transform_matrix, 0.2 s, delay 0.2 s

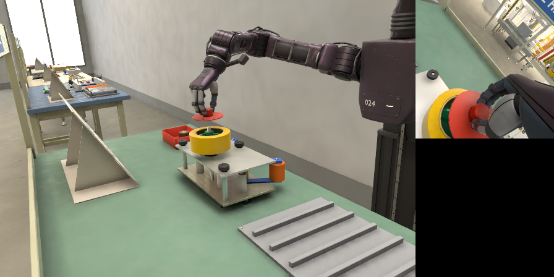R 560 -215 235, -1 0 -100, 96 26 -1, 20, tips 13 22 104, 21 54 105, 7 55 105, -8 35 47, -18 35 43. Base. Camera 968 615 445, -42 -86 -30, -89 46 -7
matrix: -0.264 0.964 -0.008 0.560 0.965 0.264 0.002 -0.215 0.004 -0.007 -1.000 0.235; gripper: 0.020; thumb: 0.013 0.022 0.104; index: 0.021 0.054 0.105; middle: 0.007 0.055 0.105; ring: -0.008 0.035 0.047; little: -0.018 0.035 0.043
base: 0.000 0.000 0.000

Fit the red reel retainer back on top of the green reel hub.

matrix: -0.268 0.963 -0.004 0.564 0.963 0.268 0.005 -0.206 0.006 -0.003 -1.000 0.221; gripper: 0.005; thumb: 0.018 0.054 0.090; index: 0.017 0.036 0.098; middle: 0.005 0.038 0.098; ring: -0.009 0.036 0.047
